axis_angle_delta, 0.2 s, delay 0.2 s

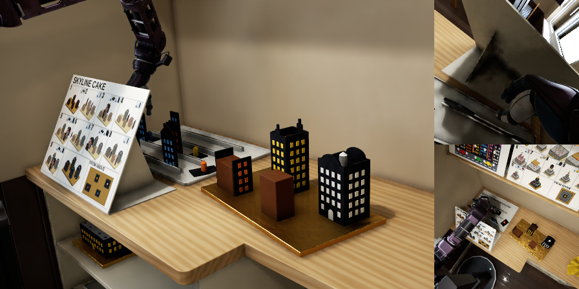R 179 -540 161, 0 -20 -98, -5 98 -20, 22, tips 12 22 105, 20 56 105, 5 56 106, -8 34 55, -18 33 50. Base. Camera -1081 -89 486, 84 -45 -31, -49 -87 -8

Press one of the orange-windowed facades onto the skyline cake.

position: 2.9 0.2 0.1; rotation: -0.30 -0.08 -0.95 6.8; gripper: 2.2; thumb: 0.0 0.0 0.0; index: 0.0 0.0 0.0; middle: 0.0 0.0 0.0; ring: 0.0 0.0 -0.1; little: 0.0 0.0 0.0
base: 0.0 0.0 0.0
